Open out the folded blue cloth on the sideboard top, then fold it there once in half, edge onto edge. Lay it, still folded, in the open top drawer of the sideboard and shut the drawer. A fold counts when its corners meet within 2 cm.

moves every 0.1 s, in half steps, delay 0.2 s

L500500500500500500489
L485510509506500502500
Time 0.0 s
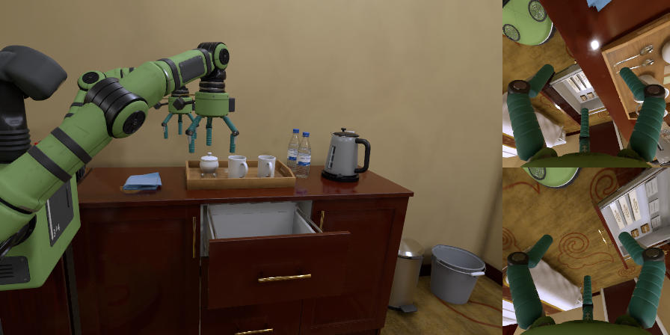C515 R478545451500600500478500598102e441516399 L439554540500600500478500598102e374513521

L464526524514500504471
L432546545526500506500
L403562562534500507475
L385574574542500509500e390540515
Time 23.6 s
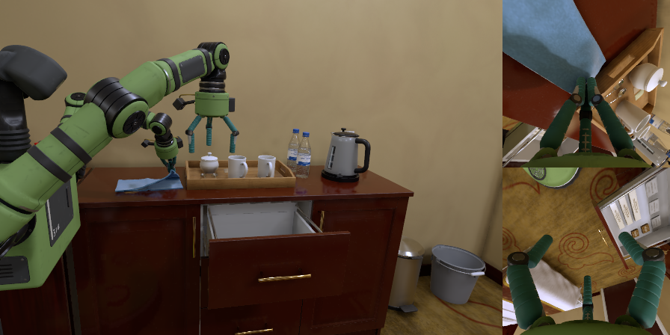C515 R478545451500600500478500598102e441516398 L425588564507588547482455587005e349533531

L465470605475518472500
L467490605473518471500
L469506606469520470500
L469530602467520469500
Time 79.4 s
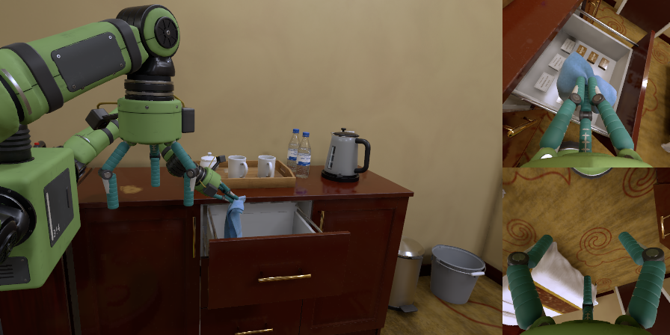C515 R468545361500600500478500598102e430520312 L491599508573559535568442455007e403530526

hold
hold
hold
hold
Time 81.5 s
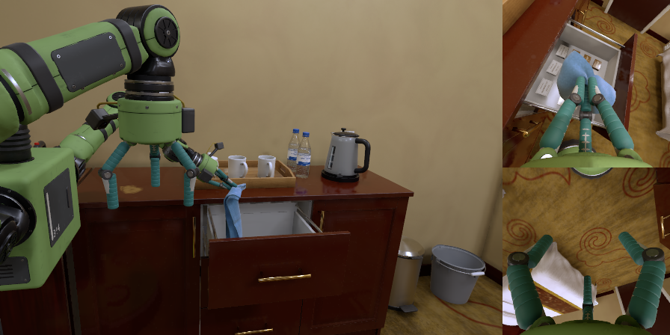C515 R468545361500600500478500598102e430520312 L489584510579557522558439447007e385528531

L440426510499534491500
L432442507499532491500
L436464502499526493500e423618535
L449482498498520495500e458636533
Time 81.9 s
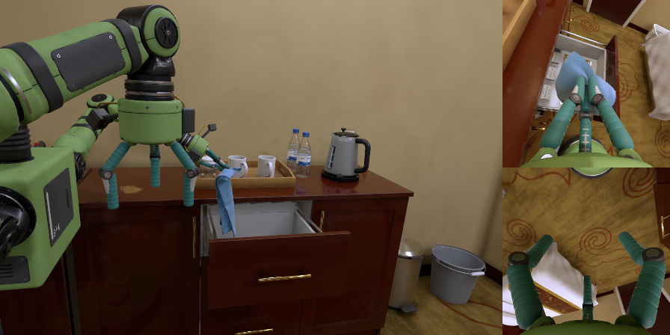C515 R468545361500600500478500598102e430520312 L482572512584554509547437439007e371532535

L460496498499514497500e500676532
L465502496500512500500e537698520
L466502494500512500500
L460502497500514500500
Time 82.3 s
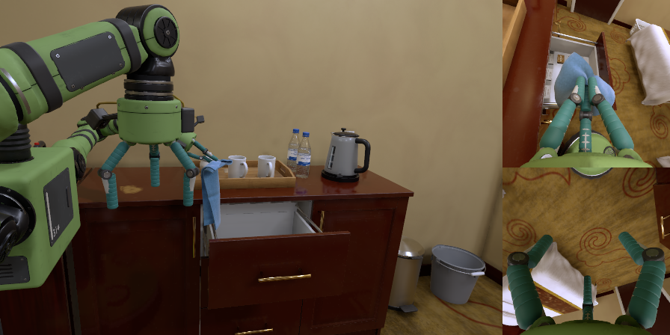C515 R468545361500600501478499598102e430520312 L473566512587550497536434434007e361553540

L447502498501516498500
L436502502499518497500
L438502503499516497500
L451502504501512498500
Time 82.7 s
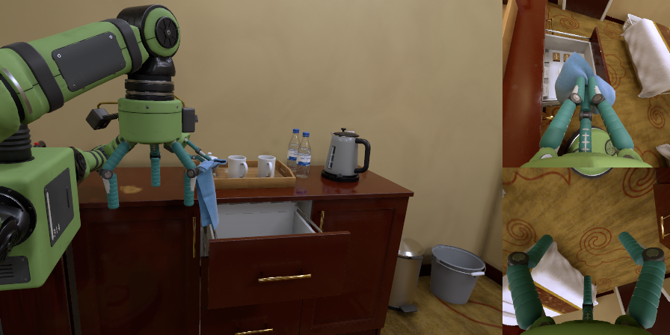C515 R468545361500600500478500598102e430520312 L465566510587549488528433431007e367585539

L471504503
hold
L497502503499500502500
hold
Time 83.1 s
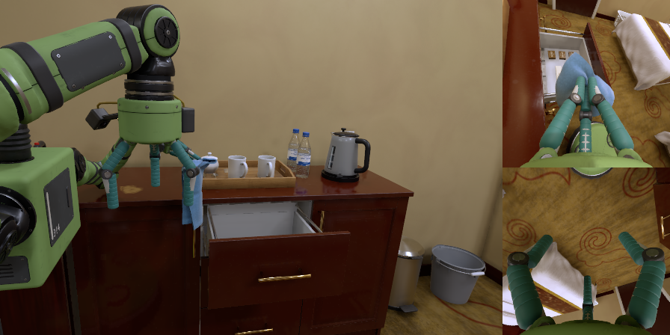C515 R468545361500600500478500598102e430520312 L458566510586547482522433429007e367593537

hold
hold
hold
hold
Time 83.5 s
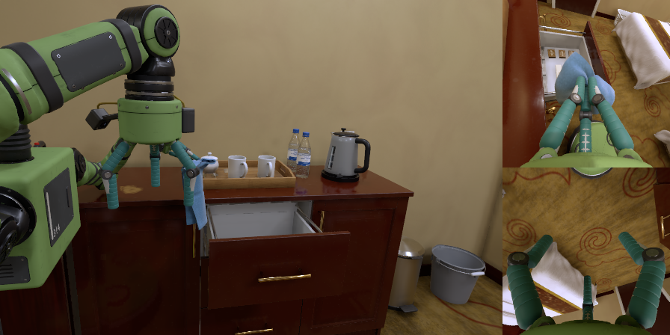C515 R468545361500600500478500598102e430520312 L458566511586548482522433430007e367593537

hold
hold
hold
hold
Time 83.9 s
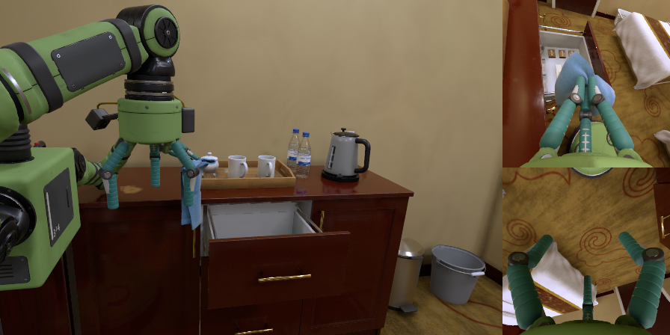C515 R468545361500600500478500598102e430520312 L458566511586548482523433430007e367593537

hold
hold
hold
hold
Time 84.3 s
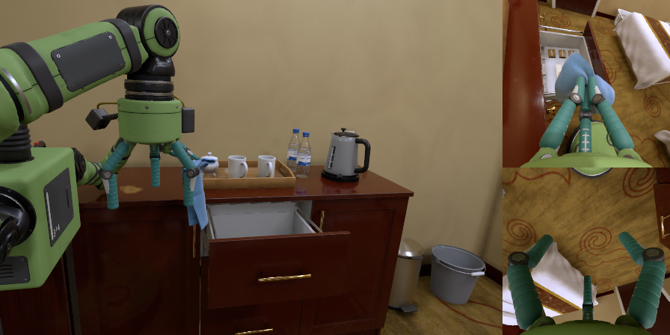C515 R468545361500600500478500598102e430520312 L458566511586548482523433430007e367593537

hold
hold
hold
hold
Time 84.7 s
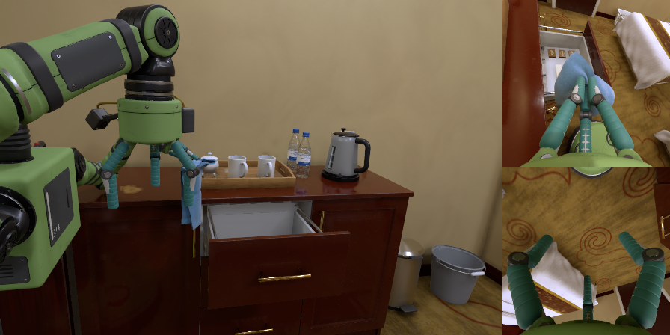C515 R468545361500600500478500598102e430520312 L458566511586548482523433430007e367593537

hold
hold
hold
hold
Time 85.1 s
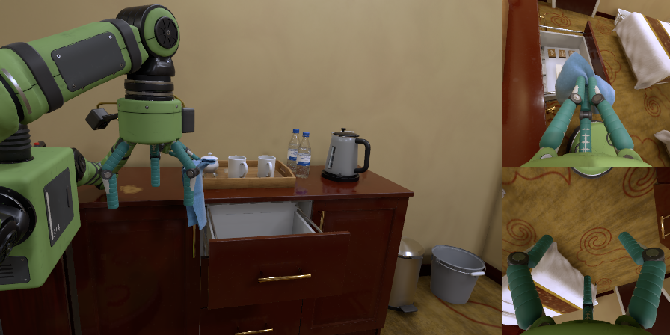C515 R468545361500600500478500598102e430520312 L458566511586548482523433430007e367593537

hold
hold
hold
hold
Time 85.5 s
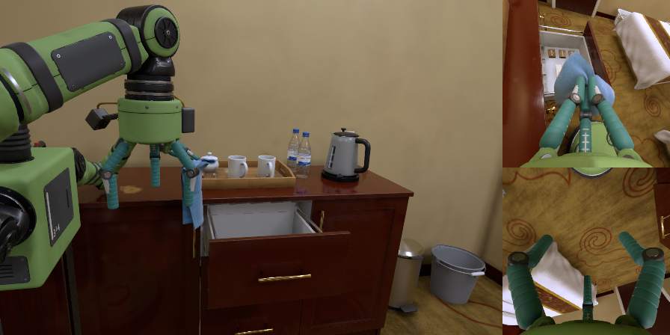C515 R468545361500600500478500598102e430520312 L458566511586548482523433430007e367593537

hold
hold
hold
hold
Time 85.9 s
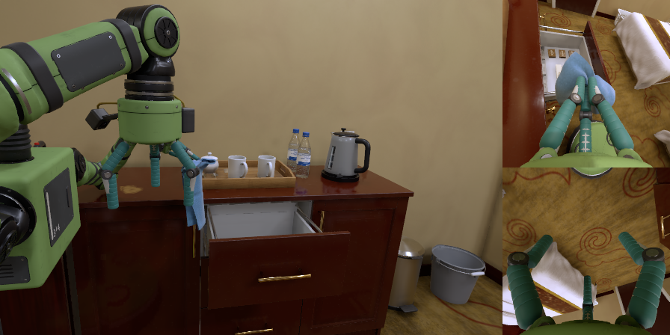C515 R468545361500600500478500598102e430520312 L458566511586548482523433430007e367593537

hold
hold
hold
hold
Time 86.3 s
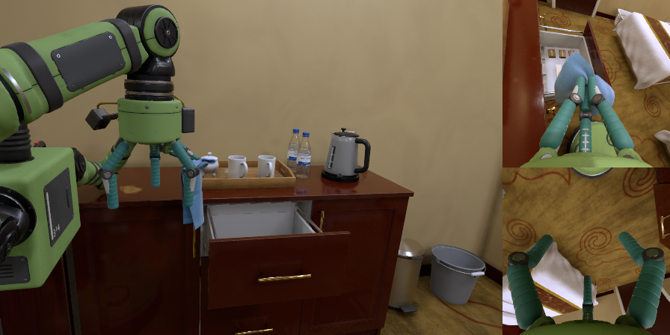C515 R468545361500600500478500598102e430520312 L458566511586548482523433430007e367593537

hold
hold
R500496500 L498496499
R500484500e496482500 L498486499e500484500
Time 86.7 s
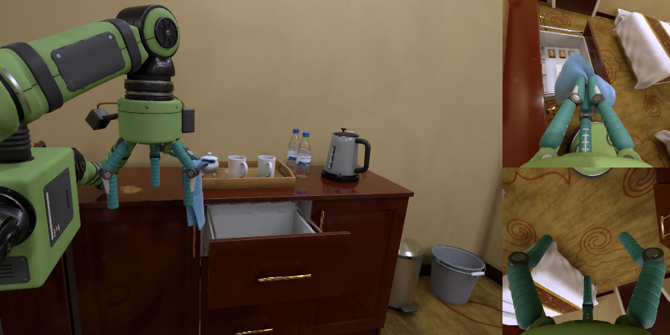C515 R468545361500600500478500598102e430520312 L458566511586548482523433430007e367593537

R500468500e496464500 L500468500e500468500
R500450500e497448501 L500450500e500448500
R500436500e499440502 L500436500e500434504
R500434500e500440504 L500432500e500432504
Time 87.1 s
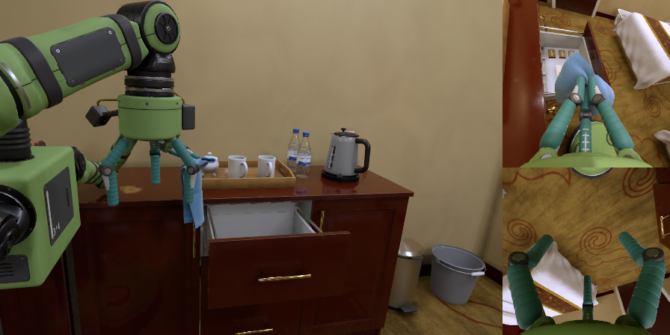C515 R468543361500600500478500598102e429518312 L458565511586548482523433430007e367591537

R500438500e501442503 L500436500e501436503
R500440500e499442502 L500440500e502440501
R500444500e500444500 L500444500e500444500
R500446500e500446500 L500446500e501448498
